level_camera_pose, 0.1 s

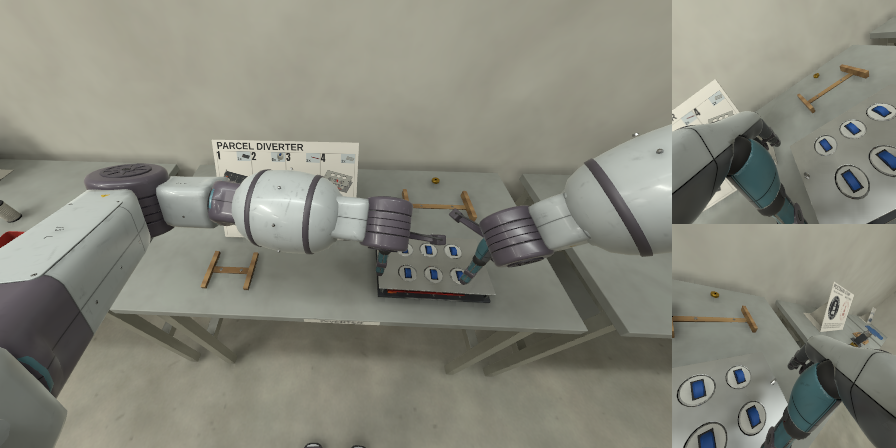R 372 550 332, 0 100 1, 82 0 57, 85, tips 21 -14 152, 22 129 153, 8 54 93. L 111 546 386, 0 100 0, -5 0 -100, 84, tips 22 14 152, 22 -127 154, 9 -54 93. Base. Head 3 50. Camera 663, 0 77 64, 100 0 0
R593637333500600501582500557085t500500500i500500500m500500500 L528637347500600500495500400084t500500500i500500500m500500500 B500500500 E500500

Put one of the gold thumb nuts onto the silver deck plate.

L527636347500600500494500400084i500497499
